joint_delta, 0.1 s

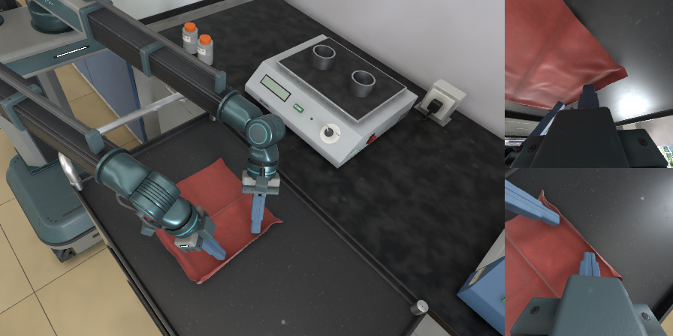R joints -15 210 210 15 -64 -30, 932 118 871, 37 33 -87, 66 -75 0, 0. L joints 9 194 208 24 -71 126, 934 224 871, 38 -33 -86, 65 76 0, 0. Torso joints 590. Camera 1148 -79 1580, -39 46 -79, 66 74 11

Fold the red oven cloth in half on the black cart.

R502507507490489501501 L498507507484490507500
